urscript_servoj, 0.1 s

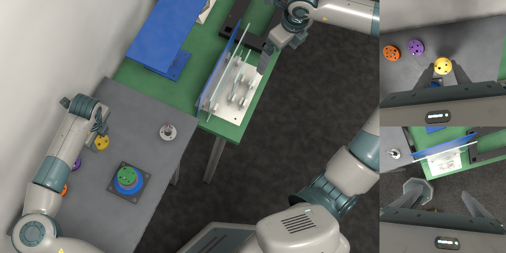R joints -11 128 26 110 -51 88 -149, 457 -416 301, 0 0 -100, 0 -100 0, 128. L joints 94 26 -90 87 -87 92 -94, 666 116 70, 1 0 -100, 42 -91 1, 57. Torso joints 655. Base. Camera 173 246 1373, 25 -28 -93, -65 -75 5
servoj([-0.1908, 2.2296, 0.4616, 1.9118, -0.8944, 1.5335, -2.5932]) # right
rq_move(0) # right
servoj([1.6368, 0.4520, -1.5650, 1.5182, -1.5205, 1.5981, -1.6463]) # left
rq_move(142) # left
set_torso([0.655])
set_base([0.000, 0.000, 0.0000])

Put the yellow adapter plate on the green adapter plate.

servoj([-0.1907, 2.2306, 0.4622, 1.9101, -0.8936, 1.5346, -2.5938]) # right
servoj([1.7113, 0.5076, -1.5365, 1.6907, -1.4349, 1.6532, -1.6446]) # left
rq_move(164) # left
set_torso([0.654])
set_base([0.000, 0.000, -0.0002])
